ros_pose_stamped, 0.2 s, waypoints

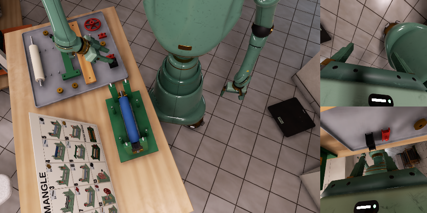R 209 -343 947, -34 55 -76, -85 -53 0, 52. L 75 344 521, 1 0 -100, 0 -100 0, 110. Base. Camera 793 -5 1765, -41 -7 -91, -17 99 1
right_pose: {position: {x: 0.2086, y: -0.3431, z: 0.9466}, orientation: {x: -0.821, y: 0.455, z: 0.300, w: 0.169}}
right_gripper: {position: 0.0525}
left_pose: {position: {x: 0.0748, y: 0.3436, z: 0.5208}, orientation: {x: -1.000, y: 0.000, z: -0.004, w: 0.002}}
left_gripper: {position: 0.1100}
base: {forward: 0.0000, left: 0.0000, turn_left: 0.000}

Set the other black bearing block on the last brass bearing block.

right_pose: {position: {x: 0.2102, y: -0.3428, z: 0.9363}, orientation: {x: -0.822, y: 0.454, z: 0.301, w: 0.166}}
right_gripper: {position: 0.0335}
left_pose: {position: {x: 0.0749, y: 0.3436, z: 0.5208}, orientation: {x: -1.000, y: 0.000, z: -0.004, w: 0.002}}
base: {forward: 0.0001, left: 0.0001, turn_left: 0.001}
